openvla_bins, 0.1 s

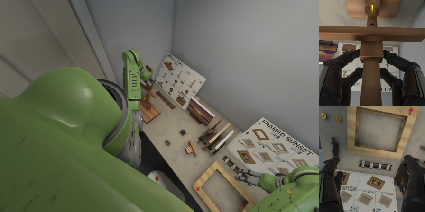R 425 360 538, 0 57 82, -75 -55 38, 126, tips 18 -74 147, 18 74 147, -18 74 147, -18 -74 147. L -60 -162 827, 31 28 91, -68 -61 42, 36, tips 19 25 146, 18 -27 146, -18 -5 140, -18 5 140. Base. Head 42 55. Camera 857, 0 -57 -82

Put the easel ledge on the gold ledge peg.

128 128 128 128 128 128 255 128 128 128 128 128 128 128 128 128 128 128 128 126 136 136 129 129 128 42 128 128 128 128 128 128 128 128 128 128 128 128 128 128 128 128 128
